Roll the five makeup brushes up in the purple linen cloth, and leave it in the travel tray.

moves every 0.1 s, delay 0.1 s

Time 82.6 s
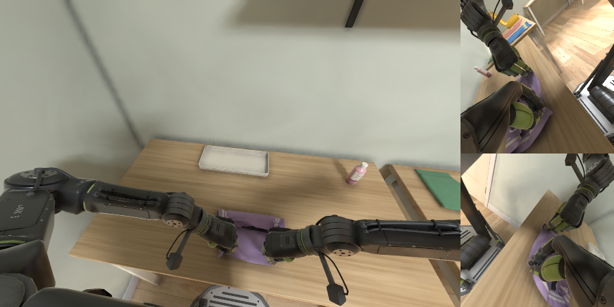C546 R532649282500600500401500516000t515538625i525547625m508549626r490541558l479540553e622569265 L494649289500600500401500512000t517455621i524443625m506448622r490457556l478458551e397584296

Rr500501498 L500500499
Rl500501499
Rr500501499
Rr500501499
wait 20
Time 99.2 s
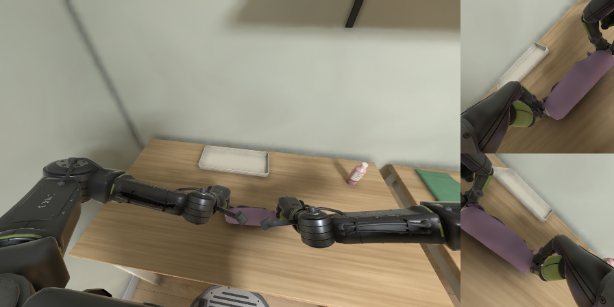C546 R543648311500600500501500600000t515539625i522550625m507548626r490543556l478542551e614573275 L492647320499600500467500405000t515458625i525450626m506455624r489457556l478458551e409584305

hold
hold
hold
hold
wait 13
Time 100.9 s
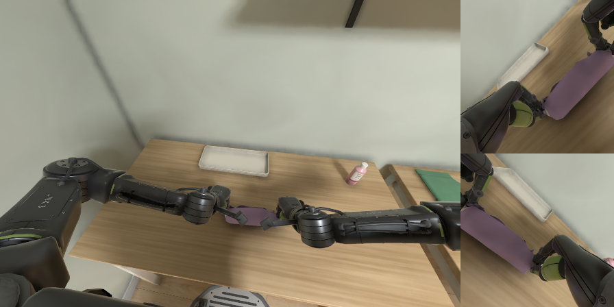C546 R543648311500600500501500600000t515539625i522550625m507548626r490543556l478542551e614573275 L492647320499600500467500405000t515458625i525450626m506455624r489457556l478458551e409584305

hold
hold
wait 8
R495492506 L498493506
R491487514e492490512 L494487514e493486502
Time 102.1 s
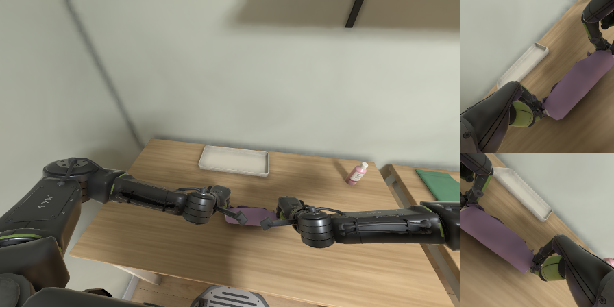C546 R543647313500600500501500600000t515539625i522550625m507548626r490543556l478542551e613572276 L492646321499600500467500405000t515458625i525450626m506455624r489457556l478458551e408583305

R487487523500499500500 L490486522e490482501
R484489530 L487489528500499499500e488484498
R482491534 L485491533
R482493535 L485493534
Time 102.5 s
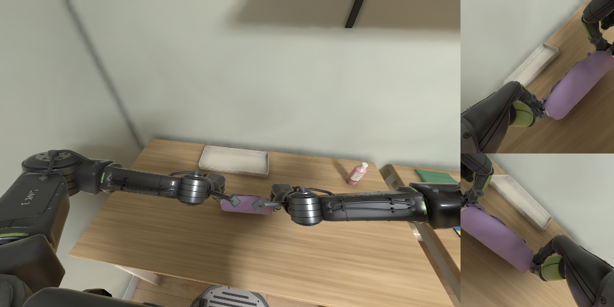C546 R537643325500600499501501600000t515539625i522550625m507548626r490543556l478542551e607568283 L486642333500600500469500405000t515458625i525450626m506455624r489457556l478458551e403577304

R482495535500499500500 L485496534
R482497535 L485497534
R482498535501499501500e477498517 L485498534501499500500
R482499534501499501500e476499516 L485499534
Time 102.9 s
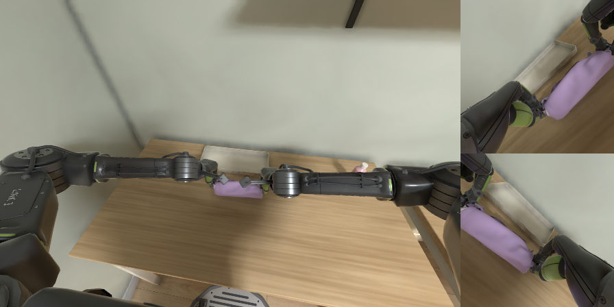C546 R530642340500600499500501600000t515539625i522550625m507547626r490543556l478542551e598568290 L479641348499600500469500405000t515458625i525450626m506455624r489457556l478458551e400573302

R483500533501499500500e475501515 L486500532
R485500530e476502513 L488500529
R490499518 L493499517
L499498505
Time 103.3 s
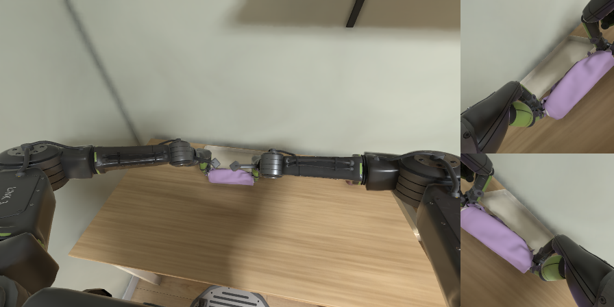C546 R524642352500600500499500600000t515539625i522550625m507547626r490543556l478542551e589568295 L473641360499600500470500405000t515458625i525450626m506455624r489457556l478458551e400571302

hold
hold
hold
hold
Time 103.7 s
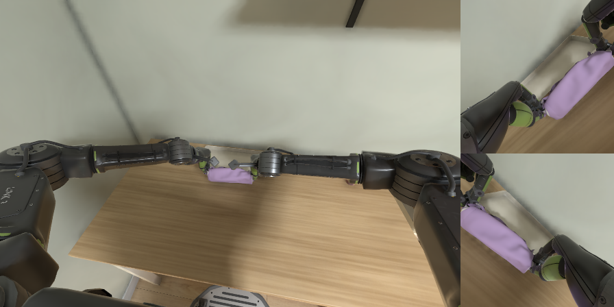C546 R524642353500600500499500600000t515539625i522550625m507547626r490543556l478542551e589568295 L473641360499600500470500405000t515458625i525450626m506455624r489457556l478458551e400571303

hold
hold
hold
hold
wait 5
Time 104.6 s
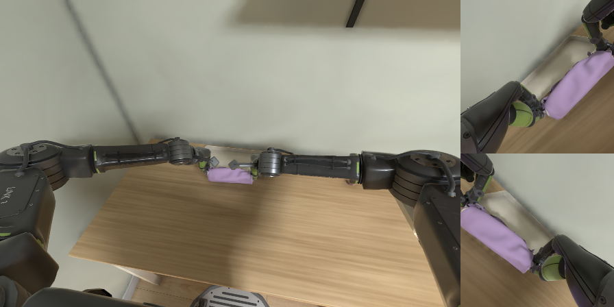C546 R524642353500600500499500600000t515539625i522550625m507547626r490543556l478542551e589568295 L473641360499600500470500405000t515458625i525450626m506455624r489457556l478458551e400571302

hold
hold
hold
hold
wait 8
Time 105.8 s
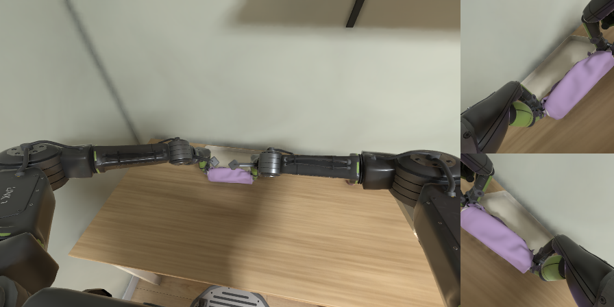C546 R524642353500600500499500600000t515539625i522550625m507547626r490543556l478542551e589568295 L473641360499600500470500405000t515458625i525450626m506455624r489457556l478458551e400571302

hold
hold
hold
hold
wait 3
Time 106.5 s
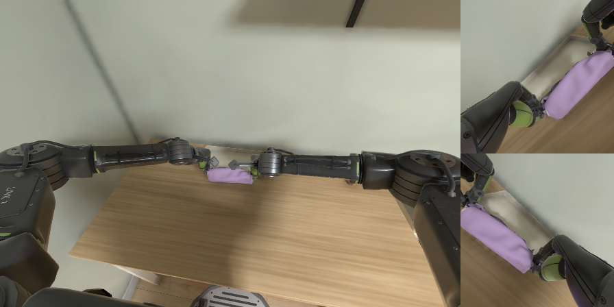C546 R524642353500600500499500600000t515539625i522550625m507547626r490543556l478542551e589568295 L473641360499600500470500405000t515458625i525450626m506455624r489457556l478458551e400571302

hold
hold
hold
hold
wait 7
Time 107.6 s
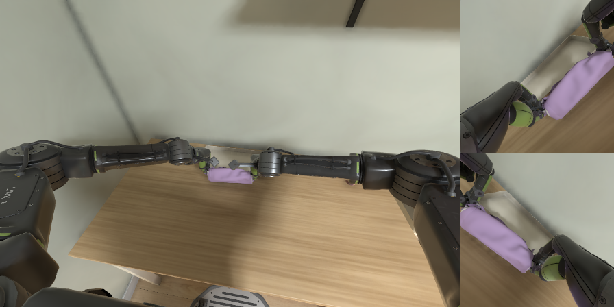C546 R524642353500600500499500600000t515539625i522550625m507547626r490543556l478542551e589568295 L473641360499600500470500405000t515458625i525450626m506455624r489457556l478458551e400571302

hold
hold
hold
hold
